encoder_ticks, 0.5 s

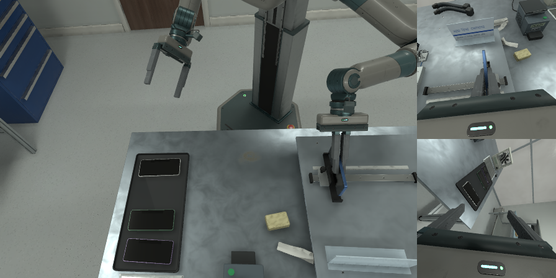R joints 26 6 -44 128 -1 -84 141, 603 56 217, 80 38 -47, 56 -19 80, 128. L joints -38 56 31 131 -158 79 66, 409 650 137, 50 50 -71, 71 -71 0, 8. Torso joints 806. Camera 904 730 929, -31 -47 -83, -73 67 -10
2349,2119,1543,3500,2032,1090,3656,128,1615,2687,2405,3544,256,2948,2795,8,806

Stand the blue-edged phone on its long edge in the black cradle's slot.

2350,2119,1543,3501,2032,1087,3656,128,1623,2671,2362,3522,214,2917,2801,0,805
